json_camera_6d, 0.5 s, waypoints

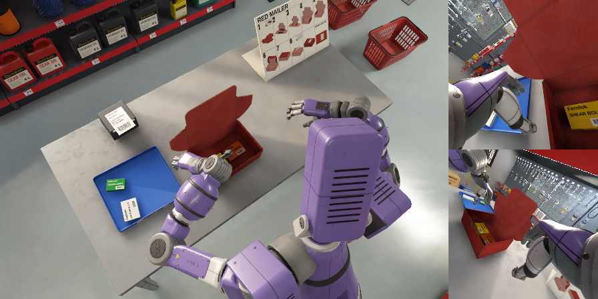R 276 -109 1208, -38 30 87, -87 -44 -23, 58, tips 15 11 125, 21 83 125, 4 83 125, -13 84 122. L -123 71 1195, -11 40 91, 84 52 -12, 74, tips 15 -2 124, 21 -91 125, 4 -91 125, -13 -92 122. Base. Camera 1235, 6 -43 -90
{"right": {"position": [0.276, -0.109, 1.208], "rotation": [-0.313, 0.848, -0.428, -0.870, -0.437, -0.229], "gripper": 0.058, "thumb": [0.015, 0.011, 0.125], "index": [0.021, 0.083, 0.125], "middle": [0.004, 0.083, 0.125], "ring": [-0.013, 0.084, 0.122]}, "left": {"position": [-0.123, 0.071, 1.195], "rotation": [0.523, -0.755, 0.396, 0.844, 0.521, -0.123], "gripper": 0.074, "thumb": [0.015, -0.002, 0.124], "index": [0.021, -0.091, 0.125], "middle": [0.004, -0.091, 0.125], "ring": [-0.013, -0.092, 0.122]}, "base": [0.000, 0.000, 0.000]}

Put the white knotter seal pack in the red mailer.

{"right": {"position": [0.276, -0.108, 1.208], "rotation": [-0.313, 0.848, -0.427, -0.870, -0.436, -0.229], "gripper": 0.058, "thumb": [0.015, 0.011, 0.124], "index": [0.020, 0.083, 0.125], "middle": [0.003, 0.084, 0.126], "ring": [-0.013, 0.084, 0.122]}, "left": {"position": [-0.275, 0.162, 1.166], "rotation": [-0.033, -0.903, 0.429, 0.992, 0.021, 0.121], "gripper": 0.074, "thumb": [0.015, -0.002, 0.124], "index": [0.021, -0.091, 0.125], "middle": [0.004, -0.091, 0.125], "ring": [-0.013, -0.092, 0.122]}, "base": [0.000, 0.000, 0.000]}
